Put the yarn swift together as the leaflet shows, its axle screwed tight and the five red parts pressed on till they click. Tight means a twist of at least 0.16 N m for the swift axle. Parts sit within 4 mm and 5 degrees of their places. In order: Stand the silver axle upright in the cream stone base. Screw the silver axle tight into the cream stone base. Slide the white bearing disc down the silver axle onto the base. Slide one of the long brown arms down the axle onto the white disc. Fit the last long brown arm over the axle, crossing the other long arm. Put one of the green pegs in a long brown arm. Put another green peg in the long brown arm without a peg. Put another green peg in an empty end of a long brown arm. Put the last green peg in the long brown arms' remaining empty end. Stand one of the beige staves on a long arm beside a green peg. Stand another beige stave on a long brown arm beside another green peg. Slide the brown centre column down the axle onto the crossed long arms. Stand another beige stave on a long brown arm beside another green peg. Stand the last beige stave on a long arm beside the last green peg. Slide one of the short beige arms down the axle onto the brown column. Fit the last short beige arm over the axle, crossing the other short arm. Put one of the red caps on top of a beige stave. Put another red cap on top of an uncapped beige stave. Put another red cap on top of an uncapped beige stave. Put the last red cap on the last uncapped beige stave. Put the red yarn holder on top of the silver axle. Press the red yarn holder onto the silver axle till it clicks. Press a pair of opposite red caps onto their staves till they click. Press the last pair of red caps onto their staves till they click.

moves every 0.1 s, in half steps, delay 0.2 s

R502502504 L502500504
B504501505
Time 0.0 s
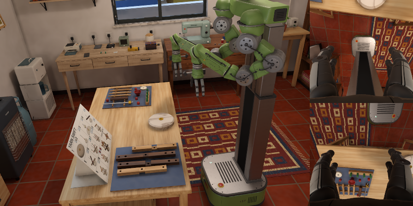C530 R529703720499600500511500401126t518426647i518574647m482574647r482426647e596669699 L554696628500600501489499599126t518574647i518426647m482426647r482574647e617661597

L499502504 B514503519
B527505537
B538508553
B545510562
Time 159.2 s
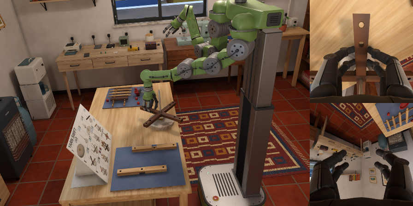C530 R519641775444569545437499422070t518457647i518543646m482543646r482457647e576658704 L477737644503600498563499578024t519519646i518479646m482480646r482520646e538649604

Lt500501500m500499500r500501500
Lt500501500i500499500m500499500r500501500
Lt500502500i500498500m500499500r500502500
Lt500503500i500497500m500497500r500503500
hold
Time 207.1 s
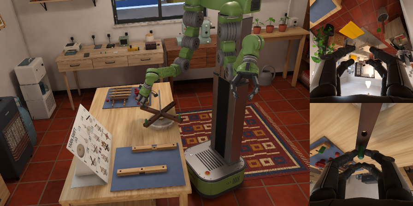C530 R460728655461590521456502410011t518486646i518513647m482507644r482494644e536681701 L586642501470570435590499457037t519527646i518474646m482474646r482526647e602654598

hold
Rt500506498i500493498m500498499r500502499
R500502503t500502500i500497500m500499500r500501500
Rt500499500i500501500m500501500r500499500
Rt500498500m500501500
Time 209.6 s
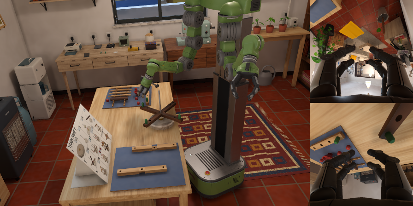C530 R463722682460590515465500406029t518478647i518522647m482522647r482478647e549687720 L586642501470570435590499457037t519527646i518474646m482474646r482526647e602654598

R505522568500494500500
R504542542500496500500
R502558524
R502558511
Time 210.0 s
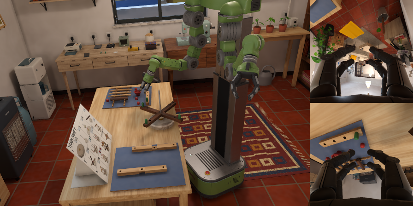C530 R465725696459591513470500405029t518478647i518522647m482522647r482478647e557688726 L586642501470570435590499457037t519527646i518474646m482474646r482526647e602654598

R501546506
R502526504
hold
hold
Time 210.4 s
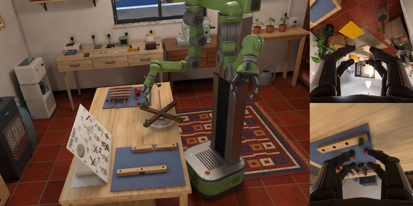C530 R465735698460591513470500405029t518478647i518522647m482522647r482478647e559689727 L586642500470570435590499457037t519527646i518474646m482474646r482526647e602654598

hold
R499512504
R498522506
R499528504
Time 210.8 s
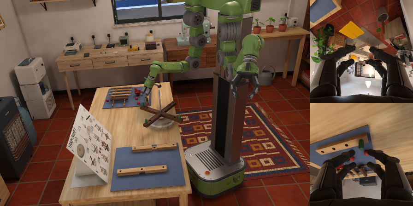C530 R465737698460591513470500405029t518478647i518522647m482522647r482478647e559689727 L586642501470570435590499457037t519527646i518474646m482474646r482526647e602654598

R500528503499498502500
R500528503
R499524504
R499514504
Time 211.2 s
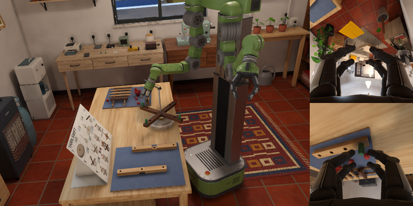C530 R465742698459590512471500404029t518478647i518522647m482522647r482478647e559690727 L586642501470570435590499457037t519527646i518474646m482474646r482526647e602654598

hold
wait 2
Rt500505500i500495500m500495500r500505500
hold
Rt500505500i500495500m500495500r500505500
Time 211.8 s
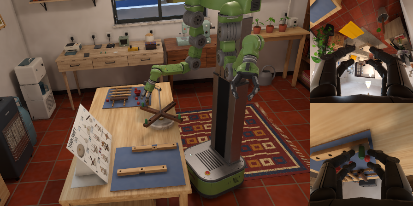C530 R465743698459590512471499404027t518479647i518522647m482521647r482479647e560690727 L586642501470570435590499457037t519527646i518474646m482474646r482526647e602654598

Rt500505500i500495500m500495500r500505500
Rt500505500i500495500m500495500r500505500
Rt500505500i500495500m500495500r500505500
Rt501500500i500499500m500495500r500505500
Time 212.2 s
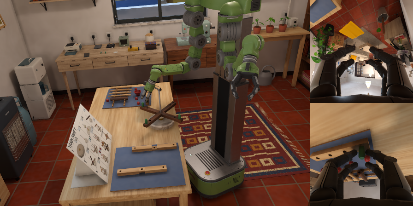C530 R465743698459590512471499404015t518485647i518516647m482516647r482484647e560690727 L586642501470570435590499457037t519527646i518474646m482474646r482526647e602654598

Rt500503499i500494498m500496499r500504499
Rt500506497i500489495m500493496r500507496
Rt500508497i500489495m500493496r500507496
Rt500509497i500489496m500494497r500506497
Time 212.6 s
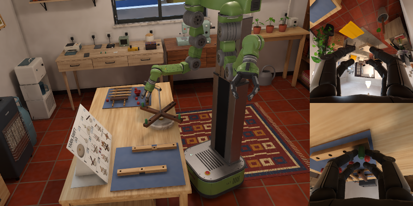C530 R465743698459590512471499404012t519486647i518514647m482509645r482491645e560690727 L586642501470570435590499457037t519527646i518474646m482474646r482526647e602654598

hold
Rt500508497
hold
hold
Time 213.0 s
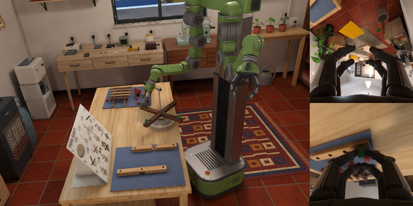C530 R465743698459590512471499404011t519487647i518514647m482507644r482494644e560690727 L586642501470570435590499457037t519527646i518474646m482474646r482526647e602654598

R499488502
R499476502
R500466503
R500466503
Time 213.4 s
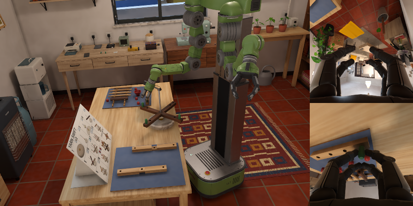C530 R464740698459590512471499404011t519487647i518514647m482507644r482494644e559690727 L586642501470570435590499457037t519527646i518474646m482474646r482526647e602654598

R499478504
hold
hold
hold
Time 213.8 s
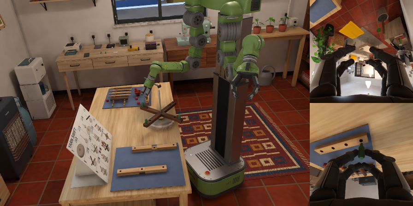C530 R464735698459590512471499404011t519487647i518514647m482507644r482494644e559689727 L586642501470570435590499457037t519527646i518474646m482474646r482526647e602654598

R502480504
R506460502500498500500
R517448493500490500500
R532454479500482500500
R556474459500472500500
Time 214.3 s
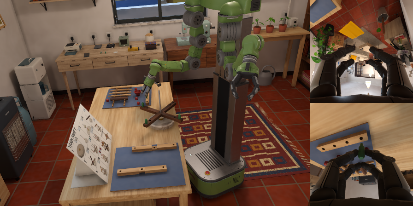C530 R466728697458590511474499404011t519487647i518514647m482507644r482494644e560689727 L586642501470570435590499457037t519527646i518474646m482474646r482526647e602654598

R578496443500462500500
R595504430502454501500
R603496426502450501500
R603480426500448500500
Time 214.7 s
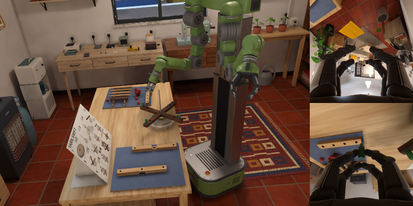C530 R478725687456590502494500400011t519487647i518514647m482507644r482494644e568688733 L586642501470570435590499457037t519527646i518474646m482474646r482526647e602654598

R599464431498450499500
R591452435500454500500
R585448440500458500500
R569462451500464497500
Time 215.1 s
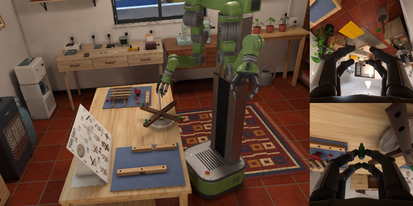C530 R501717669457589487533502405011t519487647i518514647m482507644r482494644e570686741 L586642501470570435590499457037t519527646i518474646m482474646r482526647e602654598

R554488463500470497500
R534524477500480500500
R520550490500486500500
R508554499
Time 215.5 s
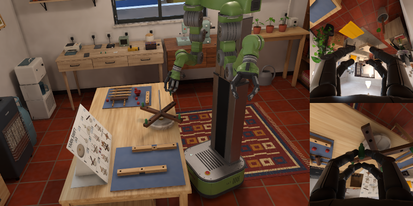C530 R512712661461590479551502414011t519487647i518514647m482507644r482494644e568685743 L586642500470570435590499457037t519527646i518474646m482474646r482526647e602654598

R503542502i501489496
R500526503i501489496
Ri501489496
R499504504498500499500i501489496
